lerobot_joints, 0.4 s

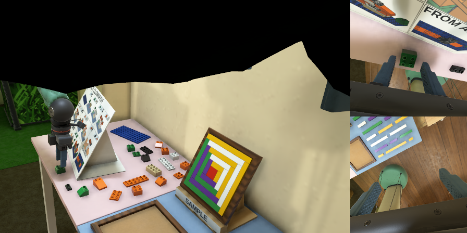R joints 65 71 -42 121 -84 115 -132, 599 -434 618, 0 0 -100, 0 -100 0, 110. L joints 81 74 -138 121 57 -47 74, 404 452 49, -8 -2 -100, 25 -97 0, 48. Torso joints 885. Base. Camera 423 -633 672, 35 86 -38, 93 -35 6
{"right_j1.pos": 64.9, "right_j2.pos": 71.1, "right_j3.pos": -41.6, "right_j4.pos": 121.4, "right_j5.pos": -84.1, "right_j6.pos": 114.8, "right_j7.pos": -131.8, "right_grip.pos": 100, "left_j1.pos": 81.2, "left_j2.pos": 73.8, "left_j3.pos": -137.5, "left_j4.pos": 120.6, "left_j5.pos": 56.7, "left_j6.pos": -47.1, "left_j7.pos": 74.4, "left_grip.pos": 43, "t1.pos": 885.1, "forward.pos": 0.0, "left.pos": 0.0, "turn_left.pos": 0.0}

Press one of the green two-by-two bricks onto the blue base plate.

{"right_j1.pos": 65.0, "right_j2.pos": 71.0, "right_j3.pos": -41.6, "right_j4.pos": 121.3, "right_j5.pos": -84.0, "right_j6.pos": 114.9, "right_j7.pos": -131.8, "right_grip.pos": 100, "left_j1.pos": 80.1, "left_j2.pos": 73.7, "left_j3.pos": -137.1, "left_j4.pos": 120.3, "left_j5.pos": 56.2, "left_j6.pos": -46.7, "left_j7.pos": 74.9, "left_grip.pos": 43, "t1.pos": 884.0, "forward.pos": 0.0, "left.pos": -0.1, "turn_left.pos": 0.0}
